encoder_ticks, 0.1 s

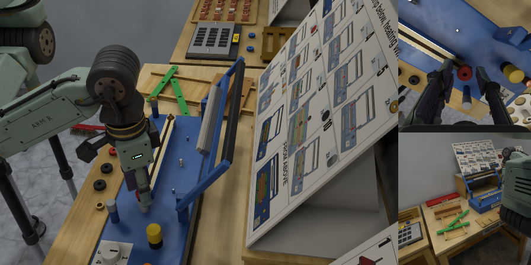R joints 88 84 -63 97 88 -116 -24, 598 -351 116, 2 2 -100, 52 -85 -1, 37. Torso joints 599. Base. Camera 793 -822 660, -13 76 -64, 99 14 -4
3047,3002,1335,3148,3048,725,1771,37,599,0,0,2048

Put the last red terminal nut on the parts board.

3047,3002,1336,3149,3048,725,1770,0,599,0,0,2048
